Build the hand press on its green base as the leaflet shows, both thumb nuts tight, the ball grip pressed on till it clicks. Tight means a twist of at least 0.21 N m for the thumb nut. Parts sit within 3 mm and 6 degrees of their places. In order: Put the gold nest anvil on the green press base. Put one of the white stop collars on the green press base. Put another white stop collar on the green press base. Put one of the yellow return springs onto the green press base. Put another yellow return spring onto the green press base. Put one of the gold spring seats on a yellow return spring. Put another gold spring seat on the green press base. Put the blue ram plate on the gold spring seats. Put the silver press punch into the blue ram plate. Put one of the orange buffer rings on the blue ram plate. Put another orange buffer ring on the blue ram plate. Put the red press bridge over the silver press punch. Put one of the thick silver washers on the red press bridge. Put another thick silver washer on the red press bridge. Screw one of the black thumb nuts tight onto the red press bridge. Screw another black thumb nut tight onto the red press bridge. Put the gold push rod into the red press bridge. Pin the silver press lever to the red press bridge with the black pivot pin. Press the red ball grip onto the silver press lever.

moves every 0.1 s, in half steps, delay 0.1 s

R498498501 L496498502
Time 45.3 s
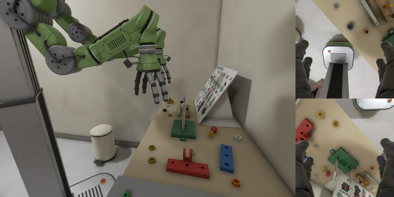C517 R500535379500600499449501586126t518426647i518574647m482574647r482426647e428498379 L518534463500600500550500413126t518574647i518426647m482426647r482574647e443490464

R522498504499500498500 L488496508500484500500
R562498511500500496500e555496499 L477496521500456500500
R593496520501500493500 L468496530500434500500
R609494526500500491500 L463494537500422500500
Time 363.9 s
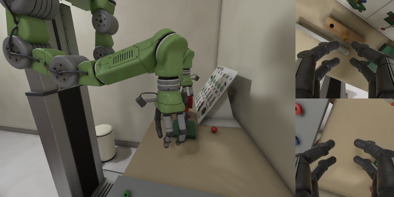C517 R512559342499600499477501597034t518475647i518525646m482525647r482475647e439507364 L552563442499600500522500403019t518518647i518483646m482483646r482518647e477510459

L499500503
hold
hold
R498498501
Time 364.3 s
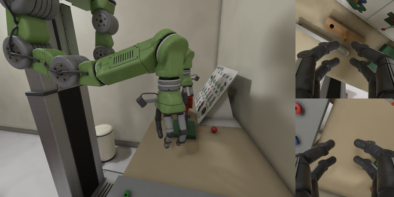C517 R512559342499600499477501597034t518475647i518525646m482525647r482475647e439507364 L552563443499600500522500403019t518518647i518483646m482483646r482518647e477510459

hold
L498508501
L501528502
L503536501
L500528500
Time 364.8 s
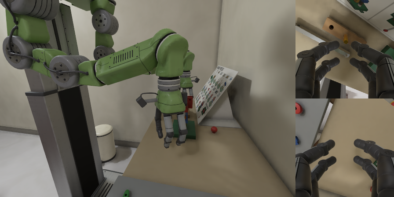C517 R512559342499600499477501597034t518475647i518525646m482525647r482475647e440507364 L552567443499600500522500403019t518518647i518483646m482483646r482518647e477511459

L500512500i500499500
L498504501
L498500501t500495500i500504500m500504500r500495500
L497502499
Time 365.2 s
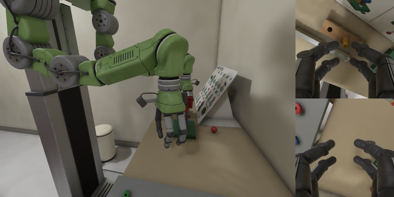C517 R512559342499600499477501597034t518475647i518525646m482525647r482475647e439507364 L553570443499600500522500403018t518517647i518483646m482483646r482517647e477512459

Lt500495500r500495500
Lt500496500i500504500m500504500r500495500
L498500501t500497500i500504500m500504500
Lt500497499i500505499m500504499r500495498
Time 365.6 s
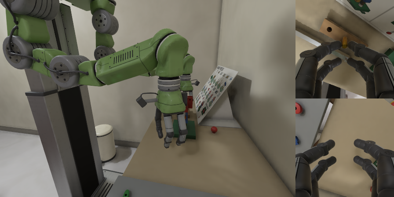C517 R512559342499600499477501597034t518475647i518525646m482525647r482475647e440507364 L553571443499600500522500403008t518511647i518487647m482488646r482511647e477513459

Lt500493497i500510496m500509497r500490496
Lt500490496i500513494m500512495r500487494
Lt500491496m500509496r500490496
Lt500491496i500513495m500509496
Lm500507497r500493497
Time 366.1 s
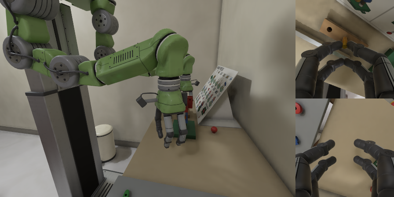C517 R512559342499600499477501597034t518475647i518525646m482525647r482475647e440507364 L553571443499600500522500403005t518510646i518489646m482493645r482505644e477513459

L498486501t500492497i500511496r500494497
L498464501m500506497
L498442501t500493497i500510496m500506498
L499428503499500498500m500505498r500495498
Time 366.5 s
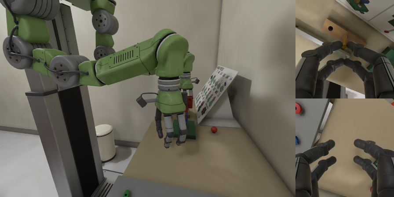C517 R512559342499600499477501597034t518475647i518525646m482525647r482475647e440507364 L553566443500600500522500403005t518510646i518489646m482493645r482505644e477512459

L492416497499502498500t500494497i500509496m500504498r500496498
Re502498499 L478404487t500494498i500509497e497474495
L456408466500504500500i500508497r500497499
L431434443500504500500i500509496r500496498
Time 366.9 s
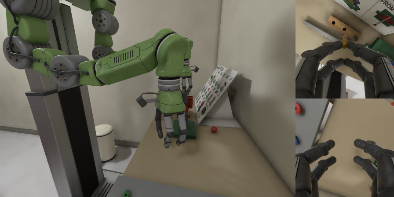C517 R513559342499600499477501597034t518475647i518525646m482525647r482475647e439506364 L549546440502600499521499402006t518510647i518489646m482493645r482505644e475505458

L413458425500506500500e447476488
Re502506499 L410468415500506500500t500495498i500508497m500503499r500497499e446480491
L428470406497506499500i500507497m500502499r500498499
L451474395496506497500i500506498
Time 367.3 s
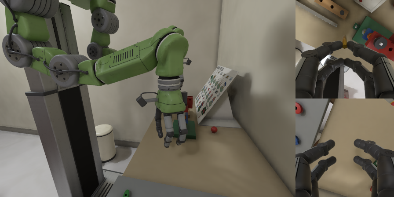C517 R512559342499600499477501597034t518475647i518525646m482525647r482475647e440507364 L532539423503600499517498401006t518510647i518489646m482493645r482506645e464502456

L476472389496508497500t500496498
L489474389496508500500m500502500r500498500
L498488411500506504500
L498510447504502507500t500495498i500507497m500503499r500497499
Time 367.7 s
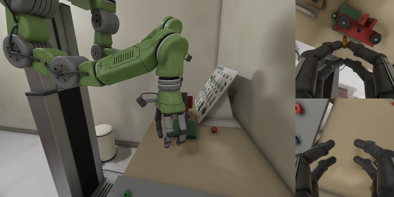C517 R513559342499600499477501597034t518475647i518525646m482525647r482475647e440507364 L529534404504600497513497401006t518510647i518488646m482492645r482506645e467500450

L497520477504500509500
L496512493m500502499r500498499
Li500506498
hold
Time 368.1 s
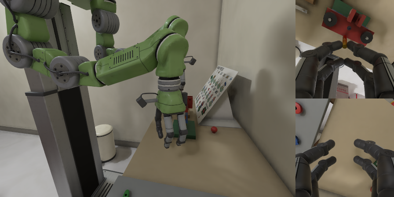C517 R512559342499600499477501597034t518475647i518525646m482525647r482475647e440507364 L529537399499600500512501401006t518510647i518489646m482492645r482506645e472498445

hold
L513500495e513492494
Re502500499 L527500491e521484489
L527500491e522488487
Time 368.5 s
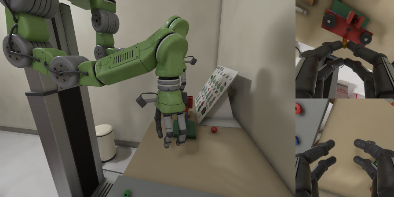C517 R512559342499600499477501597034t518475647i518525646m482525647r482475647e440507364 L532537398499600500512500401006t518510647i518488646m482492645r482506645e474497444

L519500493e518496491
Le509500496
hold
L497498504
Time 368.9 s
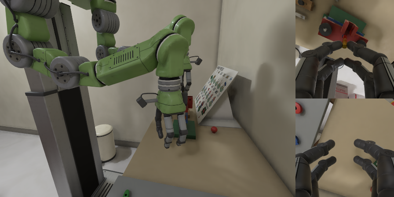C517 R513559342499600499477501597034t518475647i518525646m482525647r482475647e440507364 L535537397499600500512500401006t518510647i518488646m482492645r482506645e476496442

hold
hold
hold
L498500501
L498502501
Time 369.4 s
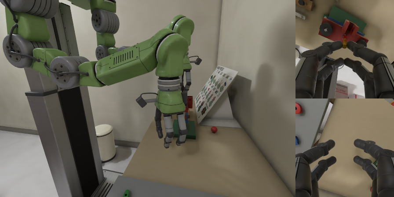C517 R512559342499600499477501597034t518475647i518525646m482525647r482475647e440507364 L535537397499600500512500401006t518510647i518488646m482492645r482506645e476496442

L498504501
L498504501
L496504502
L496504502
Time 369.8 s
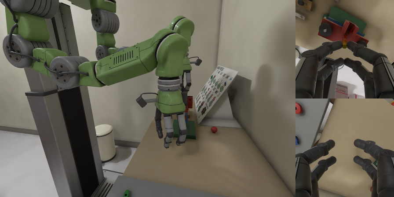C517 R512559342499600499477501597034t518475647i518525646m482525647r482475647e440507364 L535538397499600500512500401006t518510647i518488646m482492645r482506645e476497442

hold
hold
hold
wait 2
L499510503
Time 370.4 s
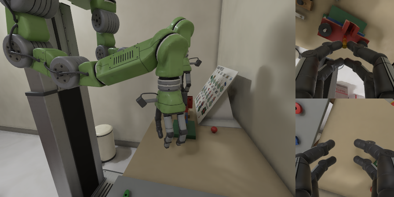C517 R512559342499600499477501597034t518475647i518525646m482525647r482475647e440507364 L535539397499600500512500401006t518510647i518488646m482492645r482506645e475497443

L497524504
L497536504
L496538502
L498534501
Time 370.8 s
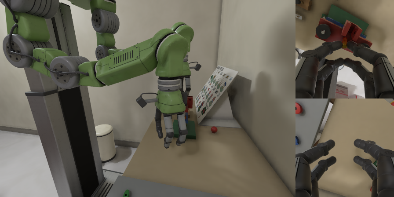C517 R512559342499600499477501597034t518475647i518525646m482525647r482475647e440507364 L534545397499600500512500401006t518510647i518488646m482492645r482506645e475500443

L499522503
L497510504
hold
hold
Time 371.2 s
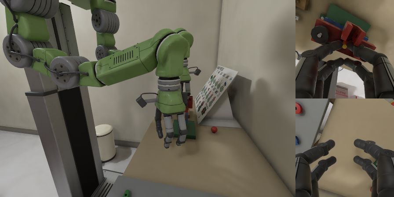C517 R512559342499600499477501597034t518475647i518525646m482525647r482475647e440507364 L534549397499600500512500401006t518510647i518488646m482492645r482506645e474503443

hold
L498500501t500498499i500503499m500501500r500499500
Lt500499500i500501500m500501500r500499500
L498500501t500501500i500499500m500499500r500501500
Lt500502500i500498500m500498500r500502500
Lt500503500i500497500m500497500r500503500
